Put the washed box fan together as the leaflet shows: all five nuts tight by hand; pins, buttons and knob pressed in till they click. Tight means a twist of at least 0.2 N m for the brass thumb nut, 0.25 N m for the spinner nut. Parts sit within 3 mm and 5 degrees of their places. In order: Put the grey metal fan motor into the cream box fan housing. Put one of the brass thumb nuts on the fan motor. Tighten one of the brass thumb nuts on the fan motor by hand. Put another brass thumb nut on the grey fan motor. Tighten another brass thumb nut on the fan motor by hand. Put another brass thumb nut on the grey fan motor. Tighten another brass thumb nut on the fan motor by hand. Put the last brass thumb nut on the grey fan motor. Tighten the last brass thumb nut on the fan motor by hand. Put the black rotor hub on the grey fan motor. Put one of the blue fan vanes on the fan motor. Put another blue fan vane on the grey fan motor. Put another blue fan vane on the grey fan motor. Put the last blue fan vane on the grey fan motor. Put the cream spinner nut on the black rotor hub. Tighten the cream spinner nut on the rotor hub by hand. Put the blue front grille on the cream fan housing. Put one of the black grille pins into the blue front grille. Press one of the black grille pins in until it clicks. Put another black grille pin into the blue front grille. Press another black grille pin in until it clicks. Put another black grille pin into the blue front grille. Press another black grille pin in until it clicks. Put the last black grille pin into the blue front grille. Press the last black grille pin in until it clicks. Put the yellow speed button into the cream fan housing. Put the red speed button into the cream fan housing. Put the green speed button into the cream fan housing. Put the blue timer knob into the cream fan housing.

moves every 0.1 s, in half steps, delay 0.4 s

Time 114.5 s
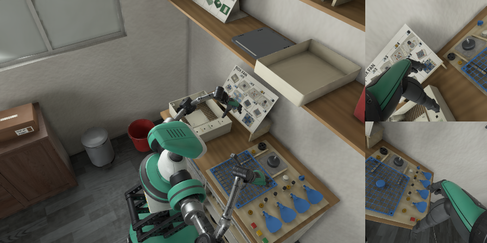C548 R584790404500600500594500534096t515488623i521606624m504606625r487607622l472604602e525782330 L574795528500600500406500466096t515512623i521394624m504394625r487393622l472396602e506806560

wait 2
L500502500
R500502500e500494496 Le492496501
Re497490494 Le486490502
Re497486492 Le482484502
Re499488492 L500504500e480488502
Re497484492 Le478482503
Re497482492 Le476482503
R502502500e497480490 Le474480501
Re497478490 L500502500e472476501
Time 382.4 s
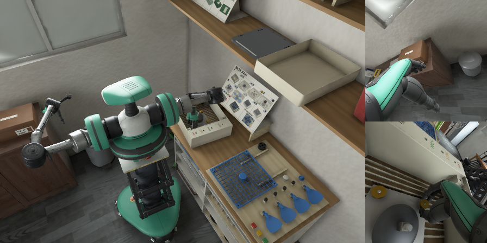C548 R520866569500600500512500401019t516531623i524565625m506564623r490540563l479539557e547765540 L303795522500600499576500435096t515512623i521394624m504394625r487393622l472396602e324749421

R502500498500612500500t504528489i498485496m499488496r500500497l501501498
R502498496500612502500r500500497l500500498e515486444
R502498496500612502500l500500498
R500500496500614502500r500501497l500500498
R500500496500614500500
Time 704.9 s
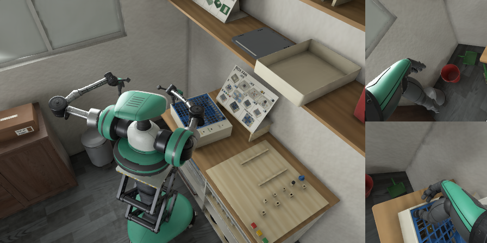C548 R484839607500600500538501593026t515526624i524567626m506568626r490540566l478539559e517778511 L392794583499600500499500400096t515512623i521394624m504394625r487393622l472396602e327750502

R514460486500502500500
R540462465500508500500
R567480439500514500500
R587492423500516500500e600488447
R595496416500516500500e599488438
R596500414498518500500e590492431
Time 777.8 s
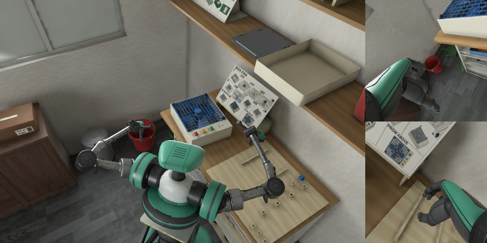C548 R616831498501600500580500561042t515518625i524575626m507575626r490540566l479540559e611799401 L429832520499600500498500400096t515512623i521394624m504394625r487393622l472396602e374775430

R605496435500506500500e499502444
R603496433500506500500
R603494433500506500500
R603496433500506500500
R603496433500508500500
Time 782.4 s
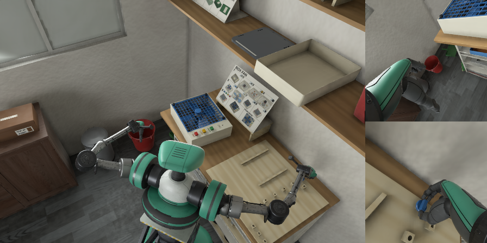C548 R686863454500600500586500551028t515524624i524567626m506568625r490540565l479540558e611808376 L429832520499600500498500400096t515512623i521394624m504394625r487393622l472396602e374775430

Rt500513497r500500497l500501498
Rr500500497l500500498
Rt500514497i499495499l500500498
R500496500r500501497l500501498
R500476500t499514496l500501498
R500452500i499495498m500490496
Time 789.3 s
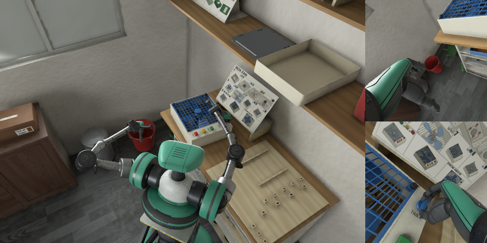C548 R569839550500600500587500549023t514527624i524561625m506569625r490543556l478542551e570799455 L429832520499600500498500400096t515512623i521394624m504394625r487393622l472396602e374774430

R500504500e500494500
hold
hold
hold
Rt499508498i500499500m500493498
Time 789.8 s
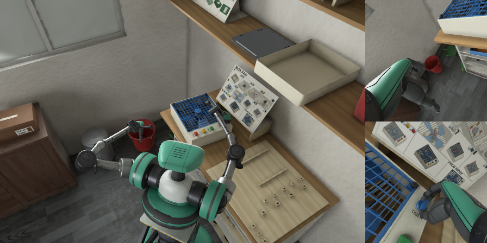C548 R569840550500600500587500550023t514527624i524561625m506569625r490543556l478542551e571799455 L429832520499600500498500400096t515512623i521394624m504394625r487393622l472396602e374775430

R502498500t500501500i500499500m500499500
Rt500499500i500501500m500501500
Rt500499500i500502500m500502500
Rt500499500i500503500m500502500
Rt500498500i500504500m500502500
Rt500496500i500506500m500503500
Ri500506500m500501500
Rt500499500
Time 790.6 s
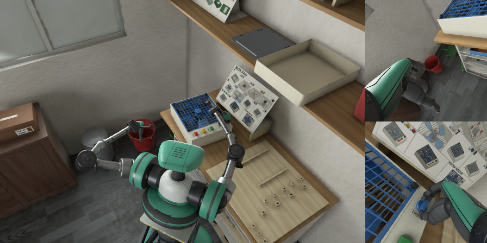C548 R569840550500600500587500550028t514524624i524563625m506571625r490543556l478542551e571798455 L429832520499600500498500400096t515512623i521394624m504394625r487393622l472396602e374775429

R500496498t500501500i499502500
R498480498t500501500i500502500r500499502l500499501
R498458500t501500500i500503500r500498504l501498503
R498436498i500503501r500499503l501498505
R495422493t500497501i500504501m501502500r500499506l500500504
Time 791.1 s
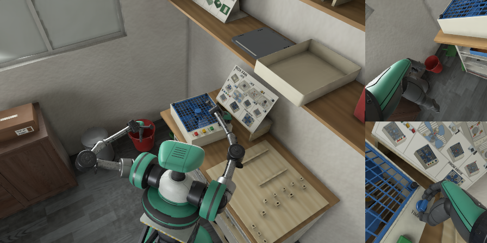C548 R570840550500600500587500549035t514521624i524569625m506573625r490543556l478542551e571798455 L429832520499600500498500400096t515512623i521394624m504394625r487393622l472396602e374775429

R492418481t500497500i500503500l500500502
R486418471m500502500r500499505l500500502
R479424456t500496500i500504500m500504500r500500502e518458480
R471434441t500498500i500502500m500503500r500500502l500500502
R465448432t500493500i500507500m500507500
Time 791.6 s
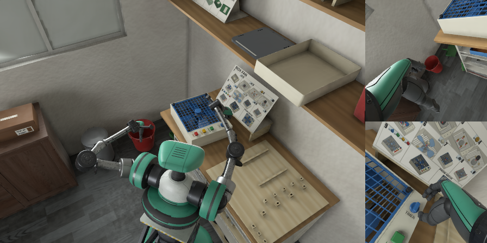C548 R568823548500600500587500549040t515519624i524574626m506574625r490540563l478540556e569791454 L429832520499600500498500400096t515512623i521394624m504394625r487393622l472396602e374775429

R465462430t500498500i500502500m500502500l501500501
R471476443498500500500t500494500i500506500m500506500e525480477
R479486460m500504500l501500501e513474478
R489494479l500499501e506480485
hold
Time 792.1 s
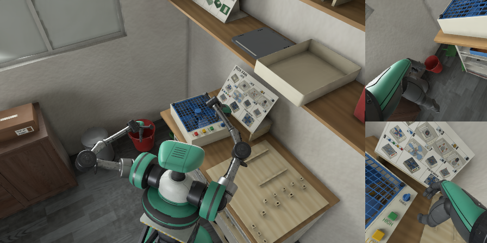C548 R561807533500600501587500549052t515514624i524580625m506581626r490540566l478540559e577784448 L429832520499600500498500400096t515512623i521394624m504394625r487393622l472396602e374775430

hold
hold
hold
hold
hold
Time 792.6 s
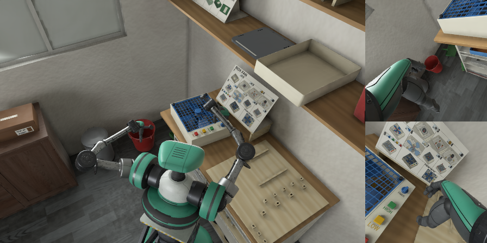C548 R558806528500600500587500549059t514510624i524584625m506584626r490540566l478539560e579780445 L429832520499600500498500400096t515512623i521394624m504394625r487393622l472396602e374775429

hold
hold
hold
hold
hold
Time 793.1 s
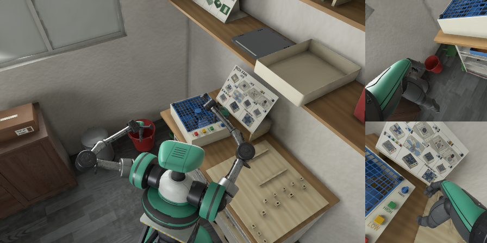C548 R558806528500600500587500549059t514510624i524584625m506584626r490540566l478539560e579780445 L429832520499600500498500400096t515512623i521394624m504394625r487393622l472396602e374775429

hold
hold
hold
hold
hold
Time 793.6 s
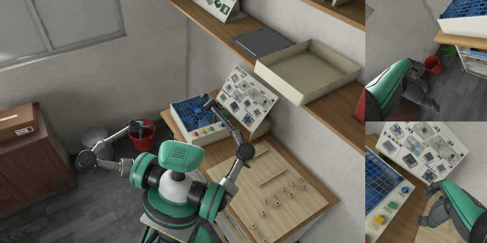C548 R558806528500600500587500549059t514510624i524584625m506584626r490540566l478539560e579780445 L429832520499600500498500400096t515512623i521394624m504394625r487393622l472396602e374775429

done
